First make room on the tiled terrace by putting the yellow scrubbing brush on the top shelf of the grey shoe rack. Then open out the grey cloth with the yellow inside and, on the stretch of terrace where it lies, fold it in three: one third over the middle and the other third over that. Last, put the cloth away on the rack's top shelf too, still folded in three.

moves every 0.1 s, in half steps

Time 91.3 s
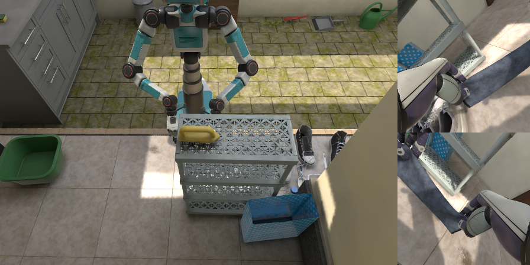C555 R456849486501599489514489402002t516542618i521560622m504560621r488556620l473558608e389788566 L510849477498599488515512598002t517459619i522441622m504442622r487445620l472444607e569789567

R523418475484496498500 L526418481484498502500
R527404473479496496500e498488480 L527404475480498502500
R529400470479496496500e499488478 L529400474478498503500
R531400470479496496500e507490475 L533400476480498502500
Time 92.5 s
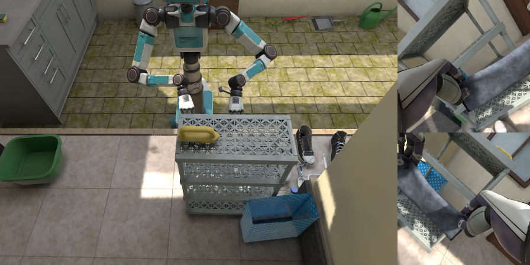C555 R484788469511586450519449416002t516543618i522560622m504560621r488556620l473558608e401782547 L538788463495586449509551586002t517459618i522441622m504442622r487445620l472444607e595767572

R557408485483496496500e547482458 L559408489482496502500
R556406483483496496500e549478458 L559408489484496502500
R556408483483496496500e552474460 L557408489484498502500
R555408485483496496500e550470460 L555406489482498502500
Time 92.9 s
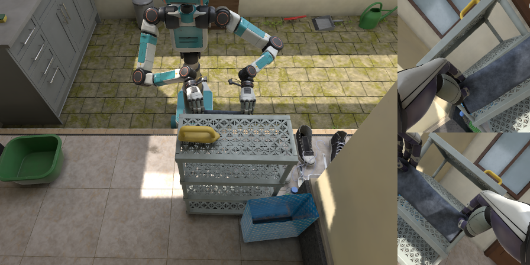C555 R497768465515579441520439423002t517543618i522560622m504560621r488556620l473558608e412777538 L550767460495579439507561579002t516459618i522441622m504442622r487445620l472444607e603756575

R553406488483496496500e548466462 L553406490482498502500
R549402488483496494500e546462464 L549404492484498502500
R545400489485496494500 L548400494486496500500
R541400491485496496500 L544400495486496500500
